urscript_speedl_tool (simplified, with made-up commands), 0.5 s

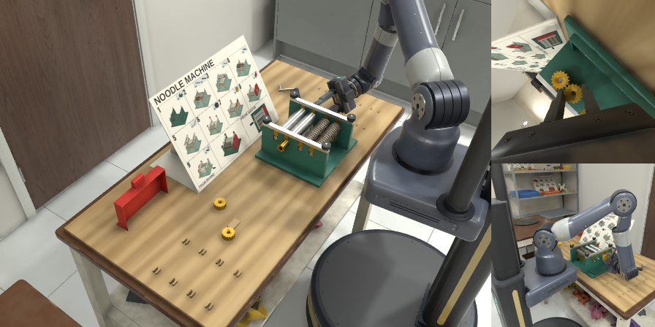R 243 942 1242, -78 16 -60, 40 87 -29, 33. Base. Camera 1791, 1 69 73, 100 -1 0

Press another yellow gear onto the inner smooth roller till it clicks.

speedl(in_tool([-0.005, 0.000, 0.019, 0.00, 0.00, 0.00]), a=5)
rq_move(255)
set_base([0.000, 0.000, 0.000])
